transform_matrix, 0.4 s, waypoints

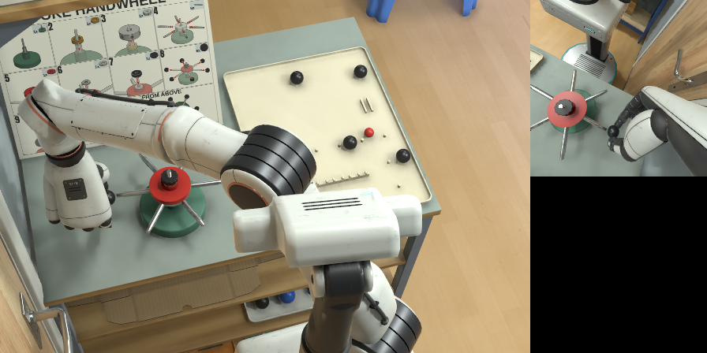R 504 346 992, 48 -15 -86, -86 12 -50, 11, tips 21 44 176, 22 87 178, 9 64 90, -14 61 80, -31 59 73. Base. Camera -352 344 2333, 51 -19 -84, -30 -95 3
matrix: -0.175 -0.860 0.479 0.504 -0.982 0.115 -0.152 0.346 0.075 -0.497 -0.864 0.992; gripper: 0.011; thumb: 0.021 0.044 0.176; index: 0.022 0.087 0.178; middle: 0.009 0.064 0.090; ring: -0.014 0.061 0.080; little: -0.031 0.059 0.073
base: 0.000 0.000 0.000

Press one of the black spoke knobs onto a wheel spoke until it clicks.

matrix: -0.175 -0.860 0.480 0.505 -0.982 0.116 -0.151 0.346 0.074 -0.498 -0.864 0.994; gripper: 0.000; thumb: 0.022 0.054 0.174; index: 0.023 0.078 0.175; middle: 0.009 0.064 0.089; ring: -0.014 0.061 0.079
